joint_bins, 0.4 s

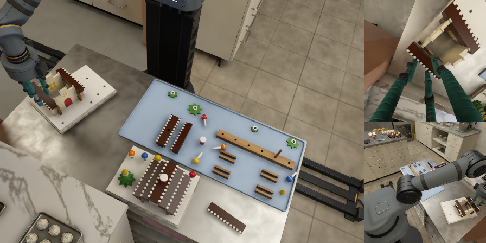R joints -4 24 63 63 -17 63 -109, 672 -155 109, 1 -1 -100, -96 30 -1, 44. Torso joints 855. Base. Camera 1063 495 1008, -50 -15 -85, -42 90 8

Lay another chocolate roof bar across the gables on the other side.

125 131 127 134 130 121 129 76 128 128 128 128
